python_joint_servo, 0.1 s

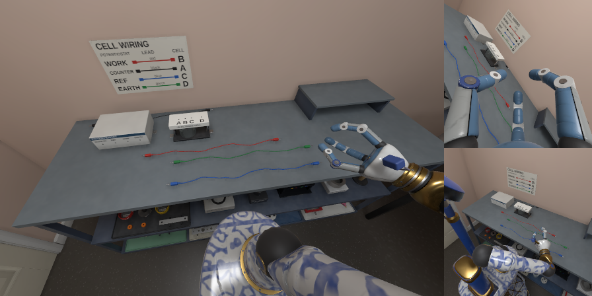R joints -16 -30 -87 127 53 86 -45, 282 -177 339, 80 60 -7, 59 -77 26, 45, tips 0 -30 146, 26 15 146, -26 15 146. Torso joints 519. Base. Camera 17 141 659, 64 -7 -77, -11 -99 0
arm.servo_j([-0.284, -0.525, -1.517, 2.212, 0.918, 1.498, -0.777])
arm.gripper.move(0.045)
arm.move_thumb(0.000, -0.030, 0.146)
arm.move_index(0.026, 0.015, 0.146)
arm.move_middle(-0.026, 0.015, 0.146)
torso.move(0.519)
base.move(0.000, 0.000, 0.000)

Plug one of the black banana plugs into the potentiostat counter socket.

arm.servo_j([-0.279, -0.525, -1.512, 2.215, 0.918, 1.498, -0.778])
arm.gripper.move(0.046)
arm.move_index(0.027, 0.016, 0.147)
arm.move_middle(-0.027, 0.016, 0.147)
base.move(0.023, -0.022, 0.031)
